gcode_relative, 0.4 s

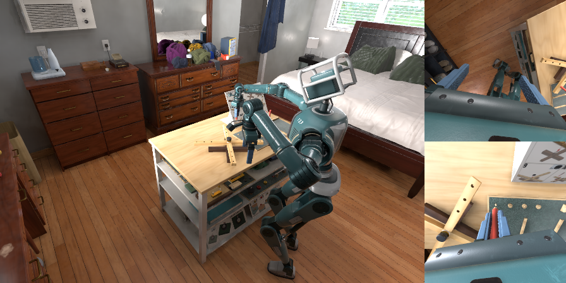R 553 -353 169, 0 0 -100, -25 -97 0, 13. L 309 381 387, 0 0 -100, 39 -92 0, 110. Base. Camera 163 1202 978, 29 -78 -55, -93 -36 3

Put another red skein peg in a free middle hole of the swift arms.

T1 G91 G1 X42.8 Y62.4 Z-7.5 A0.2 B-0.1 C12.4 S0.4
